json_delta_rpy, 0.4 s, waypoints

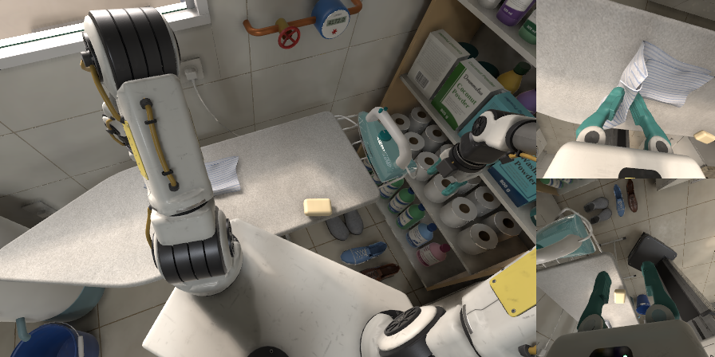R 464 -212 1080, 0 0 -100, -71 -70 0, 44. L 240 477 1010, 1 -1 -100, 67 -74 2, 4. Camera 1 28 1682, 43 20 -88, 42 -91 0

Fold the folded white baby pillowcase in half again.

{"right": {"position": {"x": -0.2, "y": -0.3, "z": 0.0}}, "left": {"position": {"x": 60.9, "y": -69.2, "z": 0.9}, "rotation": {"roll": 0.4, "pitch": 0.4, "yaw": 0.7}, "grip": 0.00}}
